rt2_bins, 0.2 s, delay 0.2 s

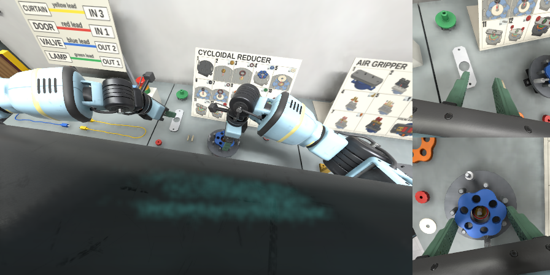R 403 -17 929, 0 13 -99, 100 -2 0, 84. L 442 223 997, 53 -30 -80, -49 -87 0, 40. Base. Camera 77 12 1429, 53 9 -84, 17 -99 0

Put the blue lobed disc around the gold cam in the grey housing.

0 128 129 125 128 128 130 82 128 128 128 128 128 128 161 128 128 128
